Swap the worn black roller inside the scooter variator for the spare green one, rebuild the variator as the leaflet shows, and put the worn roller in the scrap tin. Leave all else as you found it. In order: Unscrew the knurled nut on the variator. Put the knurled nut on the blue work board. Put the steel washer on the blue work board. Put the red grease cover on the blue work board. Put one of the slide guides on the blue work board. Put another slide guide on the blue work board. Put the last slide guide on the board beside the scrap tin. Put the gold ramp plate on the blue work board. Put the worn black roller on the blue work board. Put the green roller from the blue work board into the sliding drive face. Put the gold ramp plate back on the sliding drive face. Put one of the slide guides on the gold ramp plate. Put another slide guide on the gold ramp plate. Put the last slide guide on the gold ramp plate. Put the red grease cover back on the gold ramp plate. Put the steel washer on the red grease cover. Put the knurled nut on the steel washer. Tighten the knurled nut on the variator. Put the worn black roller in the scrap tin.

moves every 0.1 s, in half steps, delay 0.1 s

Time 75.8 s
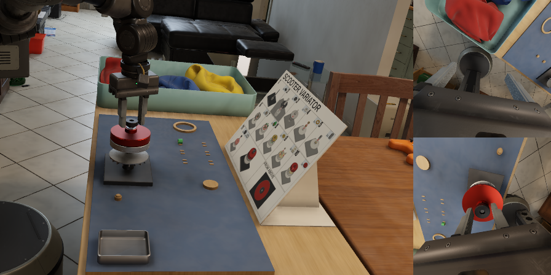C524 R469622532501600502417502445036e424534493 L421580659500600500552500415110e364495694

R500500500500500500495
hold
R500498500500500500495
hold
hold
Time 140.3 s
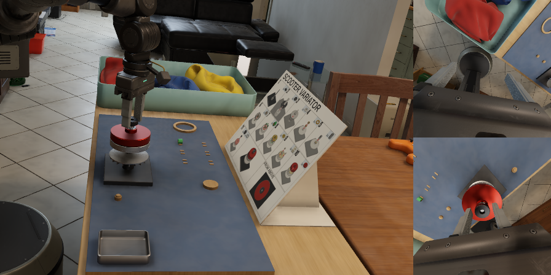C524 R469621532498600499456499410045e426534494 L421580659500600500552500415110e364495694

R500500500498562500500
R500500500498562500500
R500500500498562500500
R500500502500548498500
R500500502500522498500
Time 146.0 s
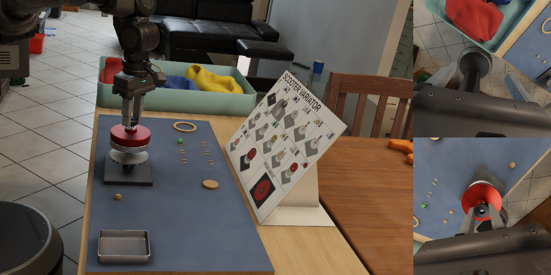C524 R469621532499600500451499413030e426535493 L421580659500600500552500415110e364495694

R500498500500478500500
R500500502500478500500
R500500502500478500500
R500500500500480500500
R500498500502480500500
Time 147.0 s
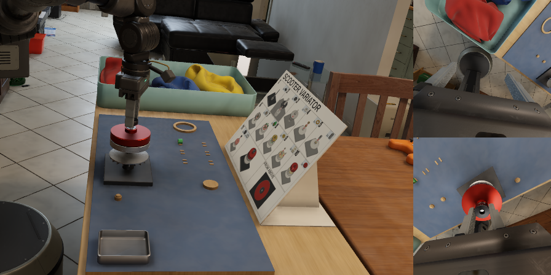C524 R469621532499600500488500401030e425534493 L421580659500600500552500415110e364495694

hold
hold
R500500500500486500500
R500500500500458500500
R500500500500440500500
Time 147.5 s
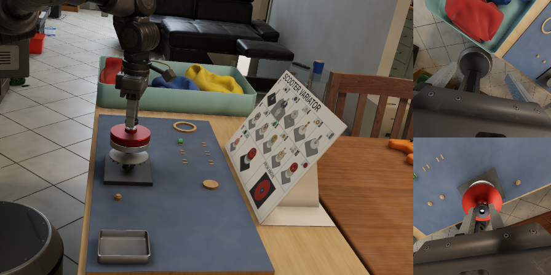C524 R469621532499600500498500400030e425534494 L421580659500600500552500415110e364495694

R498498500500434500500
R498498500502432500500
R500498500502432500500
R500498500500432500500
R500500502500434500500
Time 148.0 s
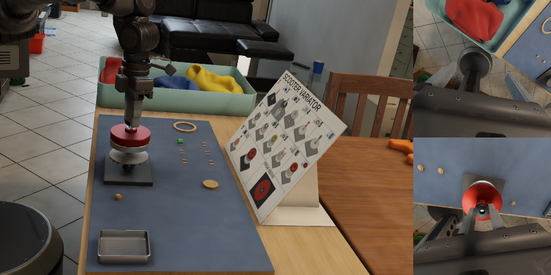C524 R469621532499600500557500418030e425533494 L421580659500600500552500415110e364495694

R500500502502434502500
R498498500502432502500
R498498500502432500500
R500498500500434500500
R500500500500434500500
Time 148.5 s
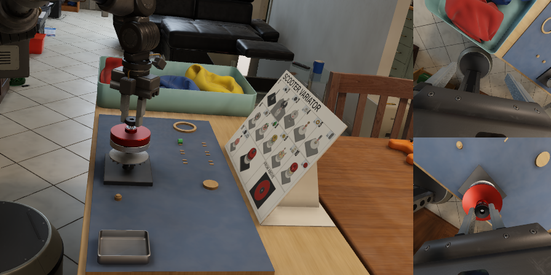C524 R469621532499600500594501467030e425532495 L421580659500600500552500415110e364495694

R500500500502434500500
R500498500502432500500
R500498500500432500500
R498498500500432500500
R498500500500434500500
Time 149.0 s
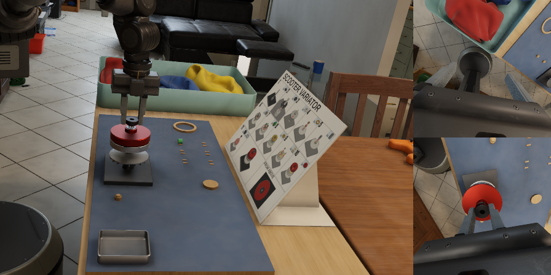C524 R469621532499600500596501529030e425530495 L421580659500600500552500415110e364495694

R500500500500448500500
R500500500500474502500
hold
hold
R500500500500500500500
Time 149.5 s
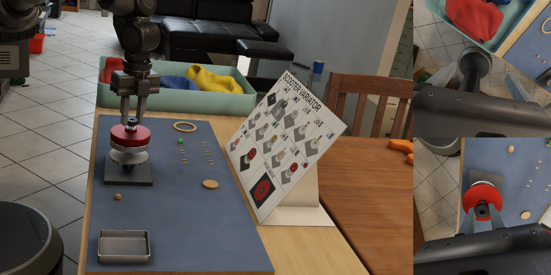C524 R469621532498600500582502557030e425530496 L421580659500600500552500415110e364495694

hold
R500498500
hold
hold
R500496500
hold
R500496500
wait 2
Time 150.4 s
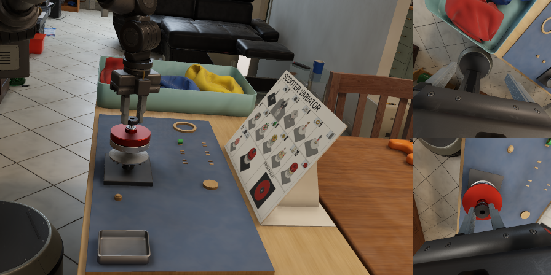C524 R469620531498600500583502556030e425529496 L421580659500600500552500415110e364495694

R500496500
hold
R500496500
hold
hold
hold
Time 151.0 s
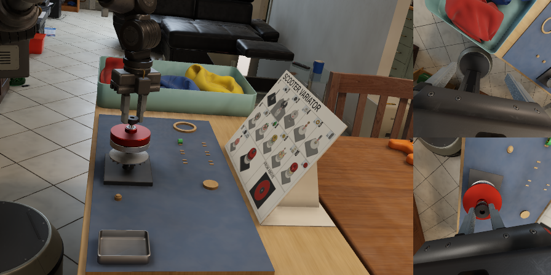C524 R469619532498600500583502556030e425529496 L421580659500600500552500415110e364495694

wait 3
R500500500
R500502500
R500504500
R500504500
R500504500
hold
R500502500
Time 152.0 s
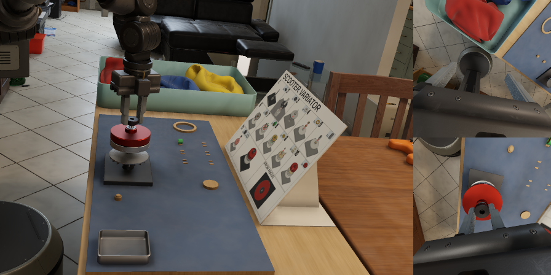C524 R469621531498600500583502556030e425529496 L421580659500600500552500415110e364495694

R500500500500500500505
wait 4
R500500500500500500516
hold
hold
hold
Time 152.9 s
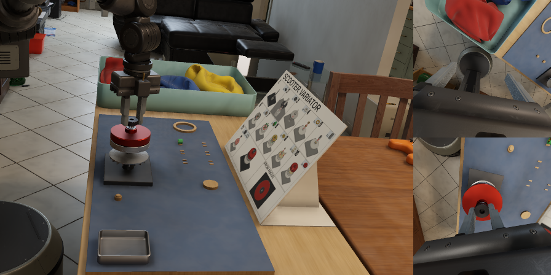C524 R469621531498600500583502556029e425530496 L421580659500600500552500415110e364495694

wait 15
R500498500
hold
hold
hold
hold
R498498502500514500500
R498498502500538500500
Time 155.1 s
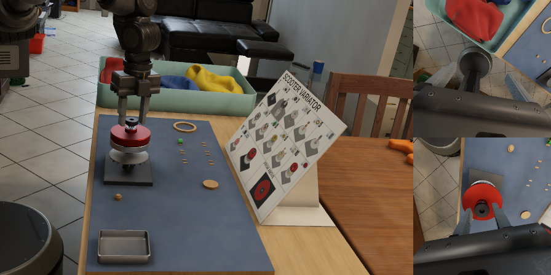C524 R470621531498600500583502556045e425530496 L421580659500600500552500415110e364495694

R500500502498556500500
R500500500498562500500
R498500500500562500500
R498498500500562500500
R498500500498562500500
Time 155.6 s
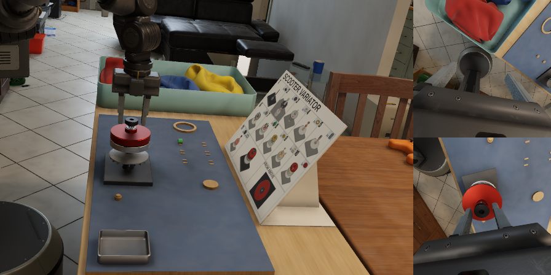C524 R469621532498600500599502512045e425531495 L421580659500600500552500415110e364495694

R500500500498562500500
R500500502500562498500
R500500502500562498500
R500500500498560500500
R500500500498562500500
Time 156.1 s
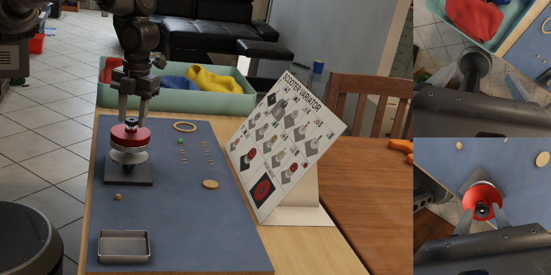C524 R469621532499600500589501455045e425532494 L421580659500600500552500415110e364495694

R500500502500562500500
R500498500500562500500
R500498500498562500500
R500500500498562500500
R500500500500560500500
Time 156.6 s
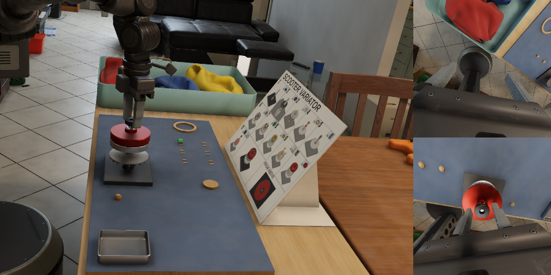C524 R469621532499600500550501413045e425533494 L421580659500600500552500415110e364495694

R500500500500562500500
R498500500498562500500
R498500500498562500500
R500498500498560500500
R500498500500562500500
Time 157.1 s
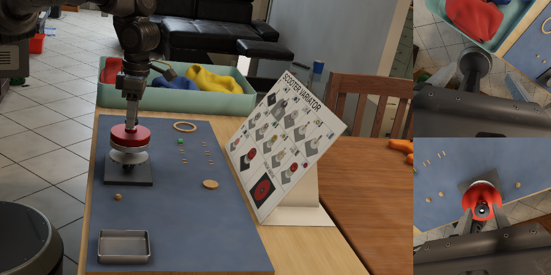C524 R469621532499600500495500400045e425535493 L421580659500600500552500415110e364495694

R500500500500562498500
R500500500498562498500
R498500500498562500500
R498500502500562500500
R500500502500562500500
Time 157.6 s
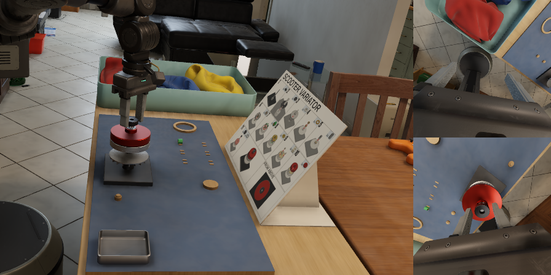C524 R469621532499600500441499420045e425536493 L421580659500600500552500415110e364495694

R500500500498562500500
R500500500498562500500
R500500500500560500500
R500498500500560500500
R498498500498562500500
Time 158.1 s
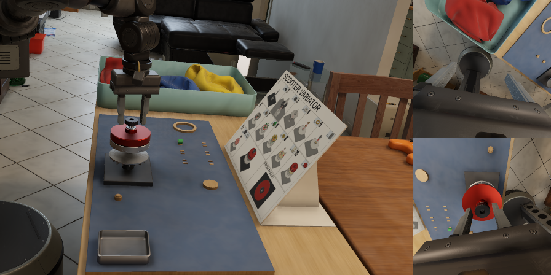C524 R469621532499600500406499465045e426537492 L421580659500600500552500415110e364495694

R500500500498562500500
R500500500500560500500
R500500500500562500500
R500500500500562500500
R500500500498562500500
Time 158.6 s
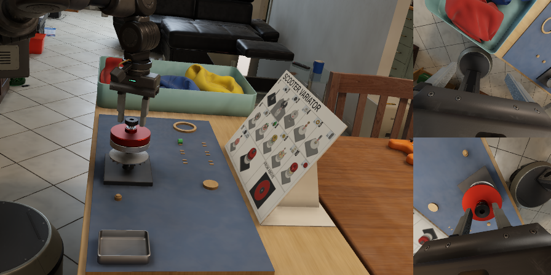C524 R469621532499600499403499522045e426538492 L421580659500600500552500415110e364495694

R498500500498562500500
R498500500500562500500
R500498500500562500500
R500498500498562500500
R500500502498560500500
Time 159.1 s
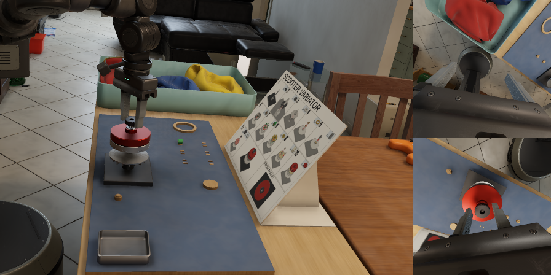C524 R469621531498600499431499573045e426539492 L421580659500600500552500415110e364495694

R500500502500562500500
R500500500500562498500
R498500500498562500500
R498500500500548500500
R500500500500522500500
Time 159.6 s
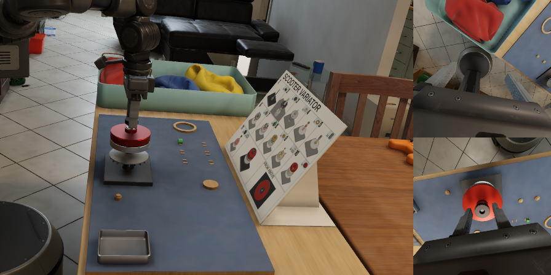C524 R469621532498600499483501598045e427540492 L421580659500600500552500415110e364495694

hold
hold
hold
R500498502
hold
hold
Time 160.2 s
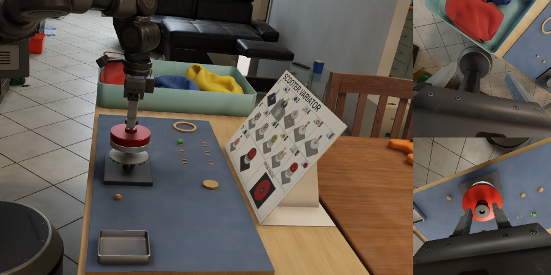C524 R469621532498600499492501600045e427540491 L421580659500600500552500415110e364495694

R500500500
hold
hold
R500500500500500500495
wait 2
R500500500500500500495
hold
R500498500500500500495
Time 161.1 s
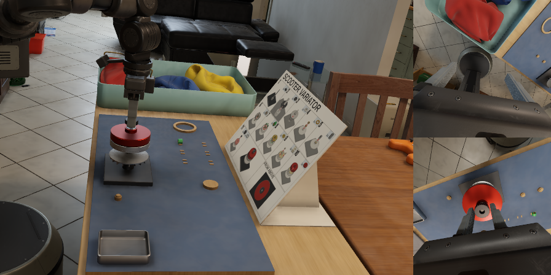C524 R469621532498600499492501600035e427540491 L421580659500600500552500415110e364495694

hold
R500498500500500500495
hold
hold
hold
R500498500500500500505
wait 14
R500498500500484500500
R500498500500452500500
R498498500502428500500
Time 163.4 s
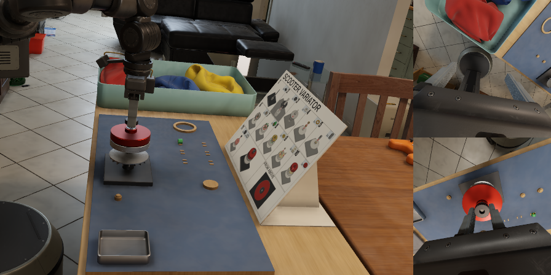C524 R469621532498600499488501599031e427540492 L421580659500600500552500415110e364495694

R498498500502420500500
R498500500500422500500
R498500502500422500505
R500500502502422500500
R498500500502420500500
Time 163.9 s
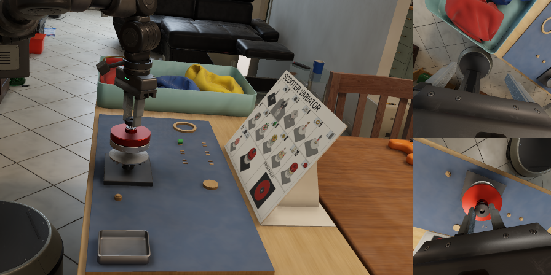C524 R469621532499600499428500569031e427539492 L421580659500600500552500415110e364495694

R498500500502420500505
R500500500500530500500
R500500500498564500505
hold
R500498502500500500500
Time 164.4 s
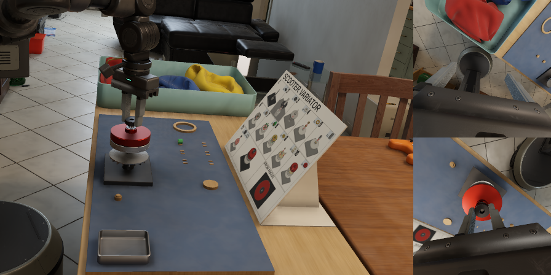C524 R469621532499600499417500556030e426539492 L421580659500600500552500415110e364495694

R500498502500500500505
R500500500500500500515
hold
hold
hold
hold
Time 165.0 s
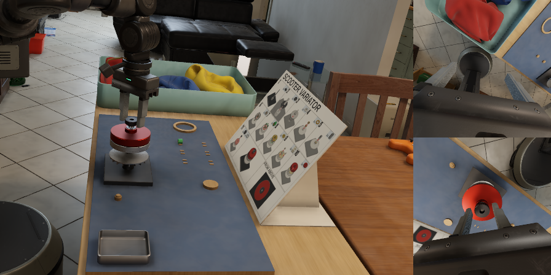C524 R469621532499600499417500556045e427539492 L421580659500600500552500415110e364495694

hold
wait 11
R498498500500512500500
R498498500500532500500
R498500500498548500500
R500500500498554500500
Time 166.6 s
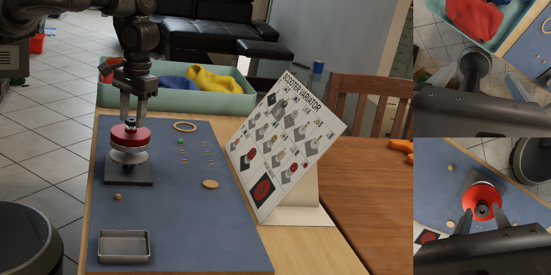C524 R469620532499600499424500565045e426539492 L421580659500600500552500415110e364495694

R500500500500552500500
R500500502500552500500
R500500500500552500500
R500500500498552500500
R498498500498552500500
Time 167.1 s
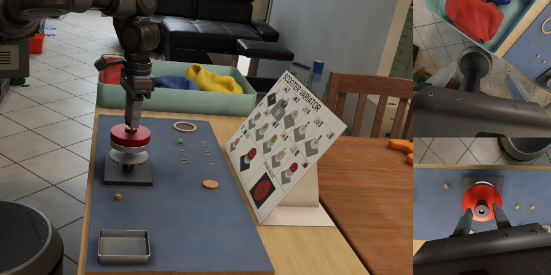C524 R469621532498600499465500594045e427540492 L421580659500600500552500415110e364495694

R498498500500540498500
R500500500500520498500
hold
hold
hold
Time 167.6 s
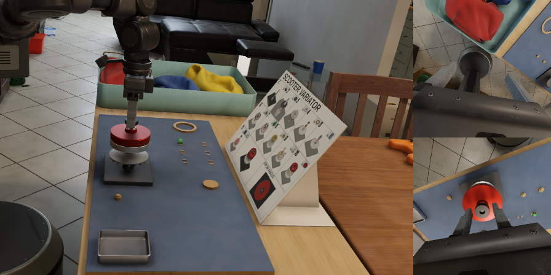C524 R469621532499600498492501600045e427540492 L421580659500600500552500415110e364495694

hold
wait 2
R500498500500500500495
hold
R500500500500500500495
R498500500500500500495
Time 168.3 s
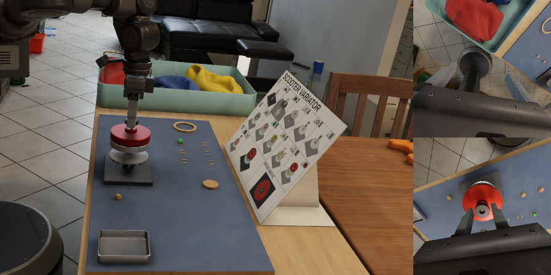C524 R469620532499600498492501600040e427540492 L421580659500600500552500415110e364495694

R498500500500500500495
R500500502500500500495
R500500502500500500495
hold
hold
R500500500500500500495
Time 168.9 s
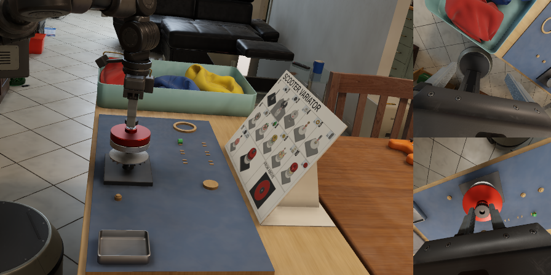C524 R469621532499600499492501600031e427540491 L421580659500600500552500415110e364495694

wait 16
R500500500500496500500
R500500500500486500500
R500500500500480500500
R500500500500478500500
R500500500500478500500
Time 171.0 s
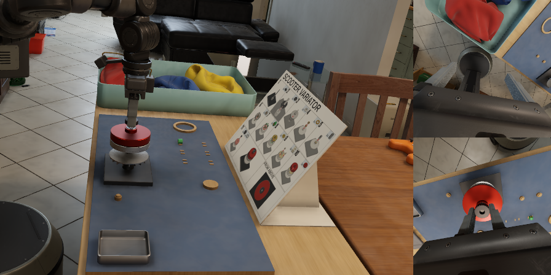C524 R469621532499600498482501598031e427540492 L421580659500600500552500415110e364495694

R500500500500478500500
R500500500500478500500
R500500500500478500500
R500500500502478500500
R500500502502480500500
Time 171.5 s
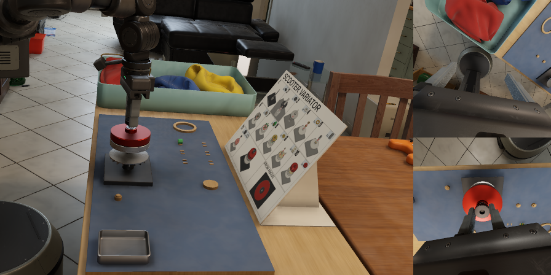C524 R469621531499600498462501592031e427540492 L421580659500600500552500415110e364495694

R500500502500480500500
R500500500500478500500
R500500500500478500500
R500500500500478500500
R500500500500478500500
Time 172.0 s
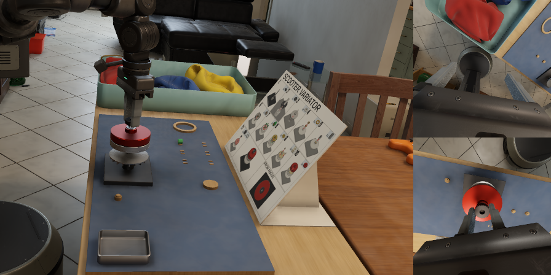C524 R469621532499600499444501583031e426539491 L421580659500600500552500415110e364495694

R500500500500478500500
R500500500500480500500
R500500500500480502500
R500500502500478502500
R500500502500478500500
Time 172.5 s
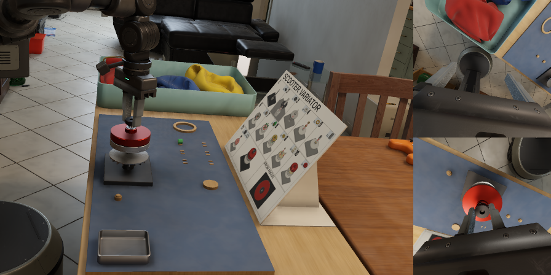C524 R469621531499600499429500570031e427539492 L421580659500600500552500415110e364495694

R500500500502478500500
R500500500502480500500
R500500500500480500500
R500500502500478500500
R500500502500484500500
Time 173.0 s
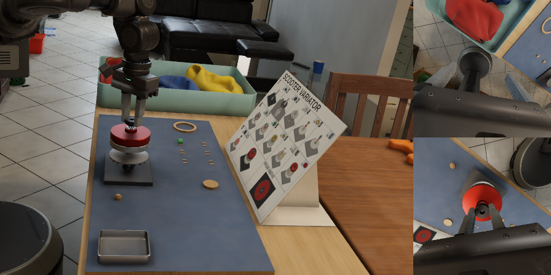C524 R469621531499600499416500554031e426539492 L421580659500600500552500415110e364495694

R500500500500492500500
hold
hold
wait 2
R500498500e498488504
hold
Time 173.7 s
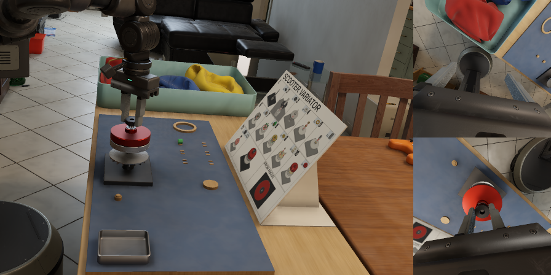C524 R469621531499600499413500549031e426539492 L421580659500600500552500415110e364495694

R500496500e496484506
hold
Re496486506
R500496500
Re496484506
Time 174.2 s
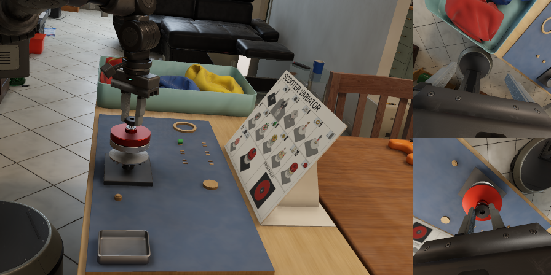C524 R469620531499600499413500549031e426535493 L421580659500600500552500415110e364495694

hold
R498498500e496484508
R500496500
Re496486506
hold
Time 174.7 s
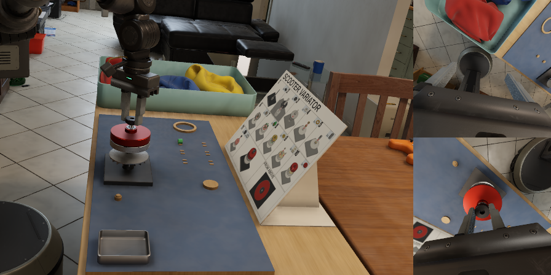C524 R469620531499600499413500549031e425531495 L421580659500600500552500415110e364495694

hold
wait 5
R498500500
R498502500
R500504502
hold
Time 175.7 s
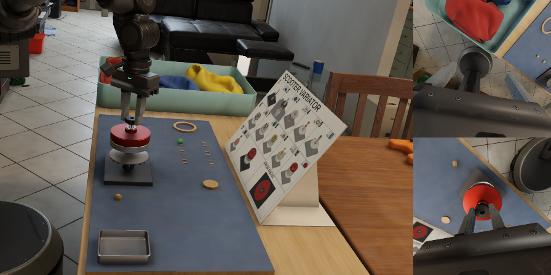C524 R469620531499600499413500549031e425530495 L421580659500600500552500415110e364495694

R500502500
R500502500
hold
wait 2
R500500500500500500514
hold
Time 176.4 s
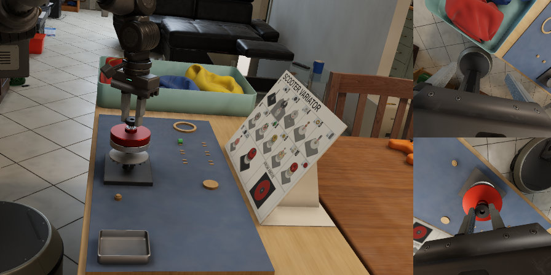C524 R469620531499600499413500549031e425531495 L421580659500600500552500415110e364495694

hold
hold
hold
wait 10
R498500502502500498500
hold
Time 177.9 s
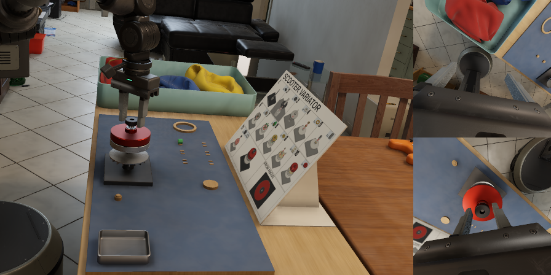C524 R469621531499600499413500549045e425531495 L421580659500600500552500415110e364495694

R500502500
hold
R500500500500500500496
hold
hold
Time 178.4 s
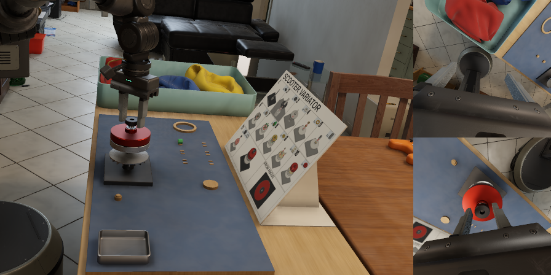C524 R469621531500600500413500549045e424532495 L421580659500600500552500415110e364495694

R500500500500500500496
hold
R500500502500500500496
hold
R498500500500500500496
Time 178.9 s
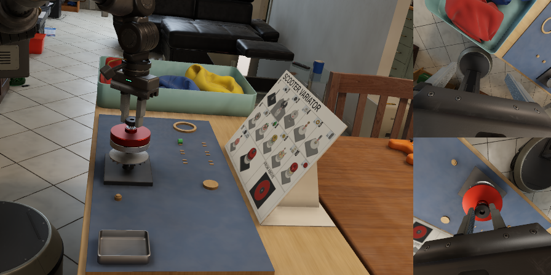C524 R469621532500600500413500549033e424532495 L421580659500600500552500415110e364495694

hold
R500500500500500500496
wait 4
R500498500
R500494500
R500490500
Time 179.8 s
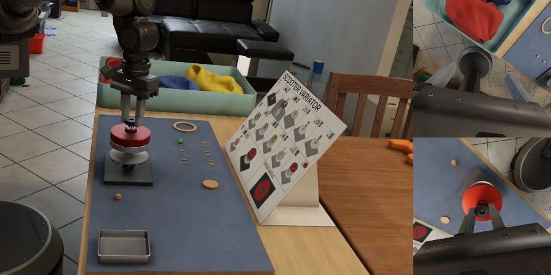C524 R469621532500600500413500549031e424532495 L421580659500600500552500415110e364495694

R500488500
R500488500
R500490500e494484506
R500490500e492476510
R498490500e492476510
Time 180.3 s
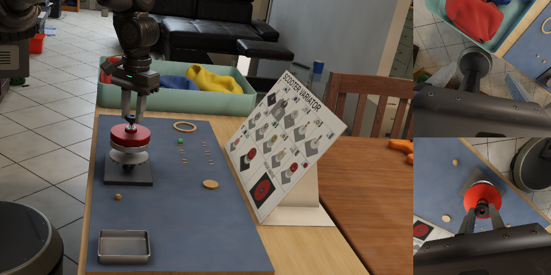C524 R469618531500600500413500549031e423529495 L421580659500600500552500415110e364495694

R498492500
hold
hold
R506492490500506500500
R512486480500512500500
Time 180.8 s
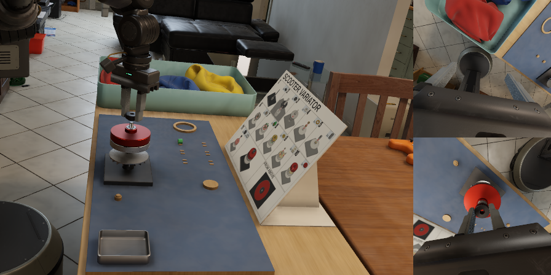C524 R469617531500600500413500550031e422526497 L421580659500600500552500415110e364495694

R518482470500514500500
R522484462500514498500
R525492454500514498500
R529500448500514500500e502500502
R533506442500514500500
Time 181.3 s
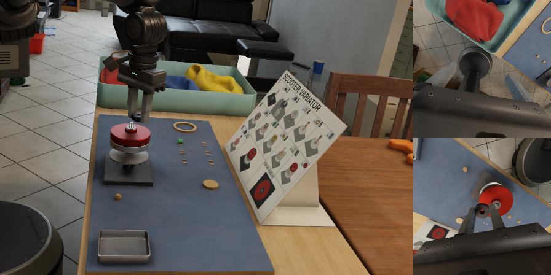C524 R475614521500600500420500561031e421525496 L421580659500600500552500415110e364495694

R533506438498514500500
R535508438498514500500
R537512438498514498500
R535524440498514498500
R531538444500514500500
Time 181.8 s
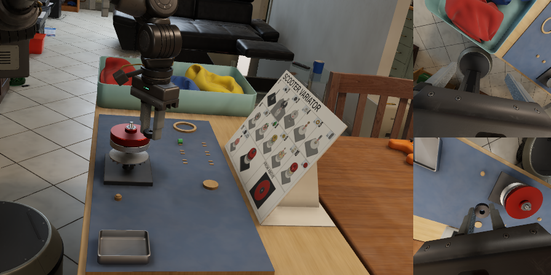C524 R484616504500600500429500570031e424528497 L421580659500600500552500415110e364495694

R523556458500514500500
R516568476498514500500
R508570490498514498500
R502568496500514498500
R500566500500514500500
